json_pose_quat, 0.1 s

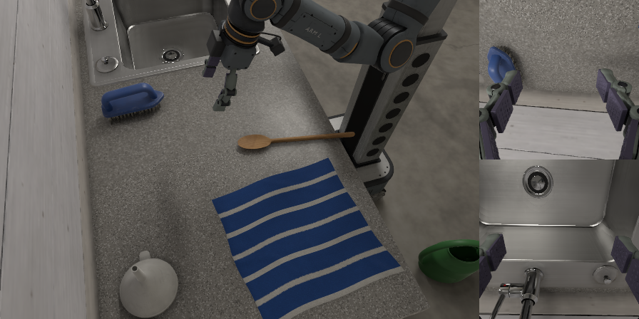R 641 -217 159, 0 0 -100, 0 100 0, 106. L 593 280 202, 35 -10 -93, 0 99 -11, 79. Camera 692 818 765, -15 -53 -84, -96 28 0
{"right": {"position": [0.641, -0.217, 0.159], "rotation": [0.002, 0.000, -1.000, 0.000], "gripper": 0.106}, "left": {"position": [0.593, 0.280, 0.202], "rotation": [0.180, -0.011, 0.982, -0.052], "gripper": 0.079}}

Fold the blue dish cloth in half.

{"right": {"position": [0.641, -0.216, 0.160], "rotation": [0.000, 0.000, -1.000, 0.000]}, "left": {"position": [0.555, 0.332, 0.185], "rotation": [0.196, -0.014, 0.977, -0.078], "gripper": 0.069}}
